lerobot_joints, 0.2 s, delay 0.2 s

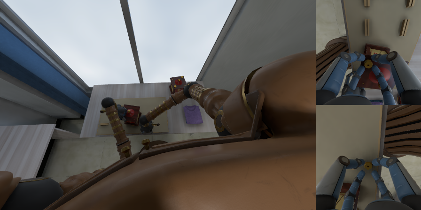R joints 28 48 -133 93 38 -63 -20, 364 -11 779, 0 0 -100, -44 90 0, 37, tips 0 -28 178, 29 0 179, -1 28 179, -28 1 179. L joints -107 12 109 108 -11 -104 -157, 508 174 940, 0 -1 -100, 89 46 0, 38, tips 0 27 178, 27 0 178, 0 -30 178, -29 0 179. Torso joints 625. Camera 94 -22 1848, 41 -15 -90, -35 -94 0
{"right_j1.pos": 28.4, "right_j2.pos": 48.0, "right_j3.pos": -132.5, "right_j4.pos": 93.5, "right_j5.pos": 37.8, "right_j6.pos": -62.6, "right_j7.pos": -20.3, "right_grip.pos": 19, "right_thumb_x.pos": 0.0, "right_thumb_y.pos": -28.5, "right_thumb_z.pos": 178.4, "right_index_x.pos": 29.0, "right_index_y.pos": 0.4, "right_index_z.pos": 179.0, "right_middle_x.pos": -0.6, "right_middle_y.pos": 28.3, "right_middle_z.pos": 178.6, "right_ring_x.pos": -28.4, "right_ring_y.pos": 0.5, "right_ring_z.pos": 179.0, "left_j1.pos": -107.4, "left_j2.pos": 12.2, "left_j3.pos": 108.7, "left_j4.pos": 108.4, "left_j5.pos": -11.5, "left_j6.pos": -103.7, "left_j7.pos": -157.3, "left_grip.pos": 19, "left_thumb_x.pos": 0.0, "left_thumb_y.pos": 26.9, "left_thumb_z.pos": 178.3, "left_index_x.pos": 27.1, "left_index_y.pos": -0.1, "left_index_z.pos": 178.2, "left_middle_x.pos": 0.0, "left_middle_y.pos": -30.3, "left_middle_z.pos": 178.3, "left_ring_x.pos": -28.9, "left_ring_y.pos": 0.2, "left_ring_z.pos": 178.5, "t1.pos": 624.6}

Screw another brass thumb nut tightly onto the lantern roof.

{"right_j1.pos": 28.4, "right_j2.pos": 47.9, "right_j3.pos": -132.6, "right_j4.pos": 93.4, "right_j5.pos": 37.8, "right_j6.pos": -62.6, "right_j7.pos": -20.3, "right_grip.pos": 19, "right_thumb_x.pos": 0.0, "right_thumb_y.pos": -28.1, "right_thumb_z.pos": 178.4, "right_index_x.pos": 28.9, "right_index_y.pos": 0.4, "right_index_z.pos": 179.0, "right_middle_x.pos": -0.6, "right_middle_y.pos": 28.4, "right_middle_z.pos": 178.6, "right_ring_x.pos": -28.5, "right_ring_y.pos": 0.5, "right_ring_z.pos": 178.9, "left_j1.pos": -100.2, "left_j2.pos": 18.3, "left_j3.pos": 106.7, "left_j4.pos": 108.8, "left_j5.pos": -17.5, "left_j6.pos": -102.5, "left_j7.pos": -148.7, "left_grip.pos": 16, "left_thumb_x.pos": 0.0, "left_thumb_y.pos": 22.6, "left_thumb_z.pos": 176.4, "left_index_x.pos": 20.4, "left_index_y.pos": 0.1, "left_index_z.pos": 175.3, "left_middle_x.pos": 0.5, "left_middle_y.pos": -24.4, "left_middle_z.pos": 175.1, "left_ring_x.pos": -22.2, "left_ring_y.pos": 0.3, "left_ring_z.pos": 175.2, "t1.pos": 624.8}
